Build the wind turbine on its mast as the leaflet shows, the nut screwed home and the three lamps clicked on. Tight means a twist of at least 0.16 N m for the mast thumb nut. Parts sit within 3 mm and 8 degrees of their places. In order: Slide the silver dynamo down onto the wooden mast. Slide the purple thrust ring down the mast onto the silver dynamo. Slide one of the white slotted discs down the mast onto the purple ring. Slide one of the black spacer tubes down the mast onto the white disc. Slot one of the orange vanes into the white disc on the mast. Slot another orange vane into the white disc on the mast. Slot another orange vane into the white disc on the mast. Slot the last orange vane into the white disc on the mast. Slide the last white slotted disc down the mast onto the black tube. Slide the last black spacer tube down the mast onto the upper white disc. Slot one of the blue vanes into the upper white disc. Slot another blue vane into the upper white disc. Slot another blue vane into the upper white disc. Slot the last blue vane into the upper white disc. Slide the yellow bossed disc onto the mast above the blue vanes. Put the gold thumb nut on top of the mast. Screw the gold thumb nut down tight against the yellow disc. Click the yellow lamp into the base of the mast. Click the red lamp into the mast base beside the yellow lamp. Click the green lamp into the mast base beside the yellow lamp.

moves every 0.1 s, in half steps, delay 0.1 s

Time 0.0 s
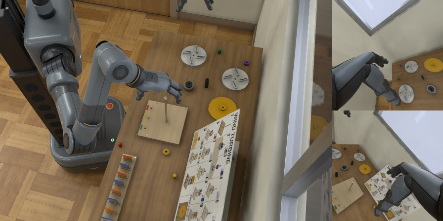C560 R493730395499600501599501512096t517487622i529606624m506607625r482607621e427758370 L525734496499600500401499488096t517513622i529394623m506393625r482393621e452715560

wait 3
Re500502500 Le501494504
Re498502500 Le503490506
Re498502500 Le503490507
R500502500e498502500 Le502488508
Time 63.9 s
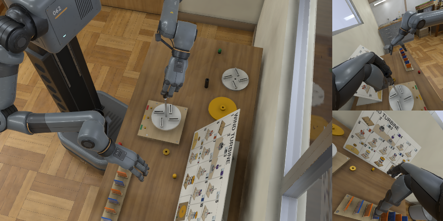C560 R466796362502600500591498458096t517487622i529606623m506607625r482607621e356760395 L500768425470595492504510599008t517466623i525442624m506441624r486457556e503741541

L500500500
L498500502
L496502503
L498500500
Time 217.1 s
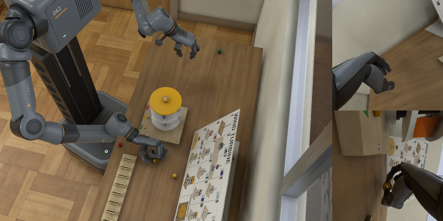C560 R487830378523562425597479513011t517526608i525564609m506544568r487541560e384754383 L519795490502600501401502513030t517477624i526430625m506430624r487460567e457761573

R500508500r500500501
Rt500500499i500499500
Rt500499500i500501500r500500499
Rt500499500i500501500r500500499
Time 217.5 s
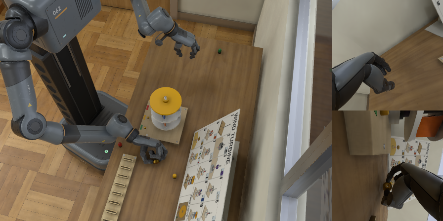C560 R487832378523562425597480513011t517526607i526564610m506544568r487541561e384754383 L519795490502600501401502513030t517477624i526430625m506430624r487460567e457761573

Rt500498500i500502499
Rt500497500i500503499
Rt500494501i501507500m500500501r500500501
Rt500492501i501508500m500500504r500499504
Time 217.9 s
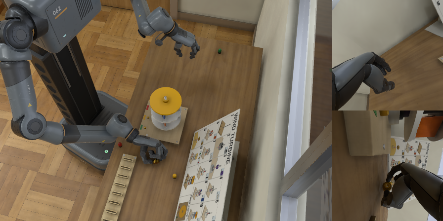C560 R487831378523562425597479513016t517523608i526567609m506544568r487541560e384754383 L519795490502600501401502513030t517477624i526430625m506430624r487460567e457761573

Rt500495500m500500505r500499505
Rt500499499m500500505r500499504
Rr500500503
hold
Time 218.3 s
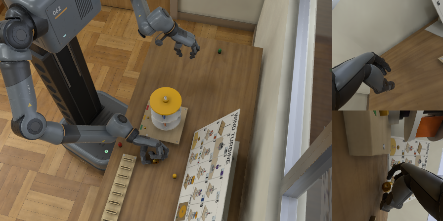C560 R487831378523562425597479513025t517518608i526574609m506543574r487540565e384754383 L519795490502600501401502513030t517477624i526430625m506430624r487460567e457761573

hold
R500498498517500505500
R501498496534500510500e491474475
R501496494545500514500
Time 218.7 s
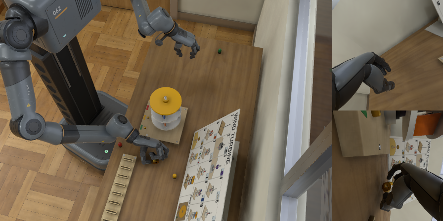C560 R487832377521571433598481511024t517518607i526574609m506543574r487540566e383752381 L519795490502600501401502513030t517477624i526430625m506430624r487460567e457762573

R501498496552500516500
R503500493558500517500
R503502493563500518500
R501502494565500518500
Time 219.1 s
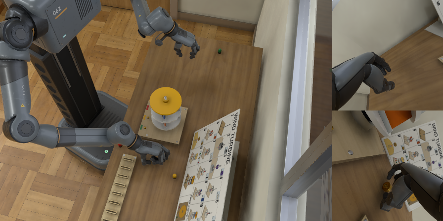C560 R487833378511594468599490505024t517518607i526574609m506543574r487540566e384743374 L519795490502600501401502513030t517477624i526430625m506430624r487460567e457762573

R501504496567500520500
R501504496563500518500
R503502493558502517500
R500504492556502518500e612428509
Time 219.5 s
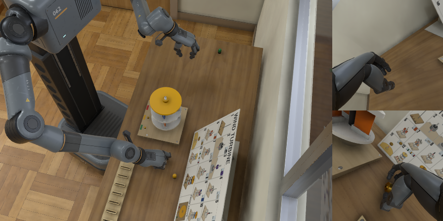C560 R487835379498599515600501504024t517518607i526574609m506543574r487540566e399726369 L519795490502600501401502513030t517477624i526430625m506430624r487460567e457762573

R501500485554502516500
R496502491548500517500
R499502496541500512500e541542533
R500504502528500509500
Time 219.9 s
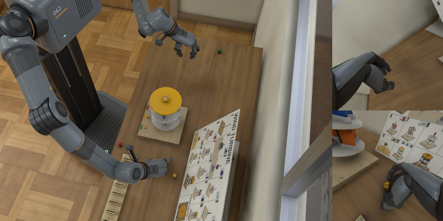C560 R487834378489587548599510505024t517518607i526574609m506543574r487540566e414725375 L519795490502600501401502513030t517477624i526430625m506430624r487460567e457761573

hold
hold
hold
R498500500
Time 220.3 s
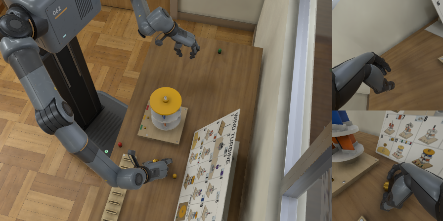C560 R487835379487584553599512505024t517518607i526574609m506543574r487540566e415728376 L519795490502600501401502513030t517477624i526430625m506430624r487460567e457761573

hold
hold
R500500502500502500500t500502500i500498500e489504496
Rt500505500i499495500
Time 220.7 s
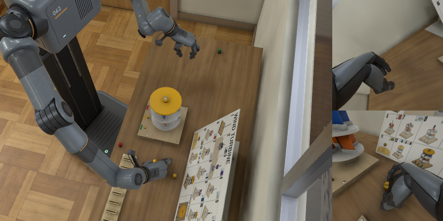C560 R487834379488584553599512505024t517518607i526574609m506543574r487540566e414728376 L519795490502600501401502513030t517477624i526430625m506430624r487460567e457761573

R498500500500502500500
R500500500i499495500
Rt500502500i499495500
Ri499495500
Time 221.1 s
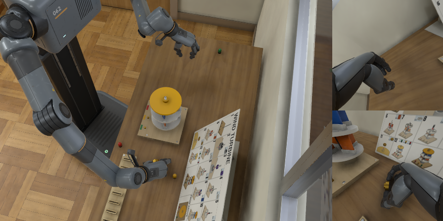C560 R487835379488584553599512504016t517523607i526567609m506543574r487540566e413729376 L519795490502600501401502513030t517477624i526430625m506430624r487460567e457762573

Rt500502500i500495500
Rt500503500i500495500
Rt500504500i500499500
Rt500501500i500498499
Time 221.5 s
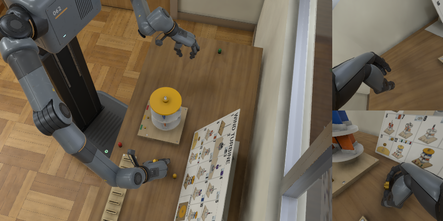C560 R487835379488584553599512504012t517525608i525563610m506543574r487540566e413729376 L519795490502600501401502513030t517477624i526430625m506430624r487460567e457762573

Rt501503499i500496498m500500498r500500498
Rt501505498i500494497m500500497r500500497
Rm500500497r500500497
Rt500506498i499492497m500500497r500500497
R500494500m500500497r500500497
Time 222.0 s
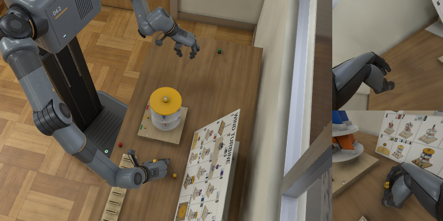C560 R487835379488584553599512504010t517527607i525563609m506544571r487540563e413729376 L519795490502600501401502513030t517477624i526430625m506430624r487460567e457762573

R500490500t501505498m500500497r500500497
R500488498487500496500e478482482
R498488500472500491500m500500497r500501497
R498488502459500488500
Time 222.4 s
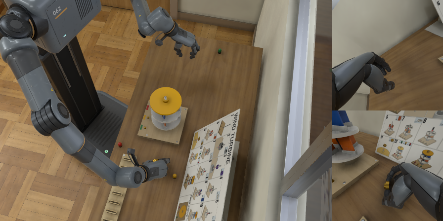C560 R487833378490588547599510503010t517527608i525563609m506544568r487540560e409725372 L519795490502600501401502513030t517477624i526430625m506430624r487460567e457761573

R501490504451500487500m500500497r500501498
R499494504444500486500
R499498504442498483500m500501498r500501499
R498498502438498484500
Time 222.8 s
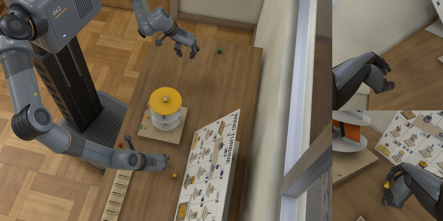C560 R487832378499599512600501501010t517527608i525563609m506544565r487542557e395727368 L519795490502600501401502513030t517477624i526430625m506430624r487460567e457761573

R500498498435500482500
R500498502435502482500
R499502504437502482500e481558526
R499504506442500483500
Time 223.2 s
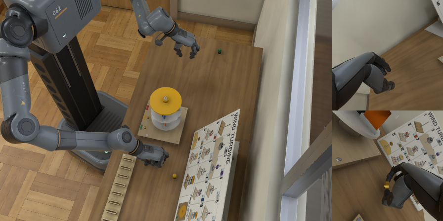C560 R487831376511593465599490503010t517527608i525563609m506545564r486542557e386740373 L519795490502600501401502513030t517477624i526430625m506430624r487460567e457762573

R500508508444500484500
R499510506450500485500
R499510504457500488500
R498510502472500493500
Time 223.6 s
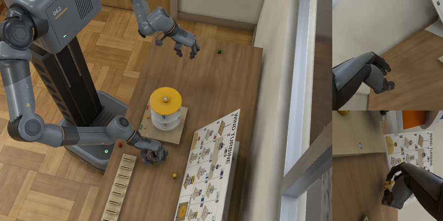C560 R488831376520571432598481509010t517527608i525563609m506545564r486542557e387749379 L519795490502600501401502513030t517477624i526430625m506430624r487460567e457762573

R498510502
R498510500
R498508500
hold
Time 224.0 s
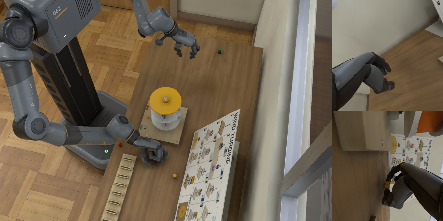C560 R487833376521564426597480511010t517527608i525563609m506545564r486542557e388751380 L519795490502600501401502513030t517477624i526430625m506430624r487460567e457762573

hold
hold
Rt501503499i500495498
Rt500501500i500499500
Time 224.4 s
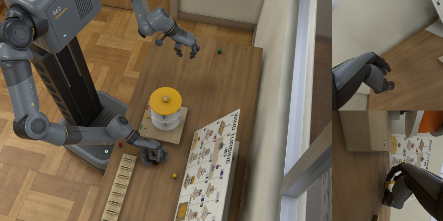C560 R487833376521564427597480511010t517527608i525563609m506545564r486542557e388751380 L519795490502600501401502513030t517477624i526430625m506430624r487460567e457762573

Rt500499500i500501500
Rt500498500i500501500
Rt500497500i500501500
Rt500497500i500502500
